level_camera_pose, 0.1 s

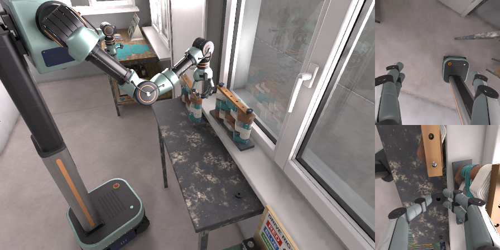R 74 561 938, 4 100 1, 96 -4 27, 19, tips 0 -18 145, 12 18 146, -12 17 146. L -478 607 1378, 0 100 0, 65 0 -76, 126, tips 0 75 145, 12 -74 147, -12 -74 147. Base. Camera 782, 0 62 78, 100 0 0
R518640484504600501596496527019t500500500i500500500m500500500 L381652595500600500565500424126t500500500i500500500m500500500 B500500500

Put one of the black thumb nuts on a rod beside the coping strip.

R516641493502600501596498529004t500511496i500492497m500491497 L380652595500600500565500424126
